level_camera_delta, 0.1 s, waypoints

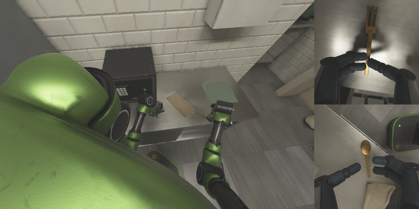R 396 717 325, -1 100 -1, -64 -2 -77, 22, tips 0 -20 130, 12 19 131, -12 19 130. L -7 756 361, -3 100 -1, 97 4 23, 0, tips 0 9 128, 12 -7 130, -12 -7 130. Camera 1670, 0 86 51, 100 0 0

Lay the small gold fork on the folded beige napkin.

R500500500500500500501t500500500i500500500m500500500 L500497500500500500501t500498500i500501499m500501499
